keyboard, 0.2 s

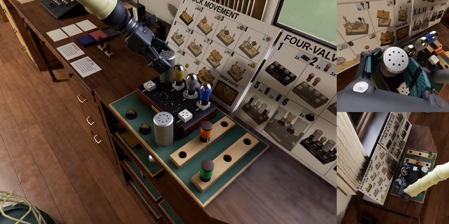R -16 458 676, 70 70 -11, -16 0 -99, 68. Camera 596, -1 73 68, 100 1 0

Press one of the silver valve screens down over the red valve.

> x1
